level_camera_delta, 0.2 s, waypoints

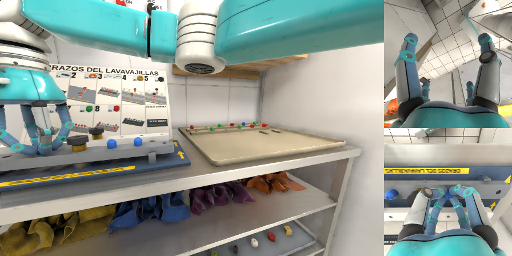R -269 78 219, -1 100 0, -88 -1 48, 11, tips 0 -11 123, 13 0 122, 0 13 123, -12 0 123. L -404 9 -105, 0 100 0, 83 0 56, 126, tips 0 73 123, 73 0 123, 0 -73 123, -73 0 123. Base. Head -34 12. Camera 136, 0 20 98, 100 0 0

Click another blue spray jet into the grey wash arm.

R501502501500500499489t500501499i499500499m500499499r501500499 L499500501500500500500 B500500500
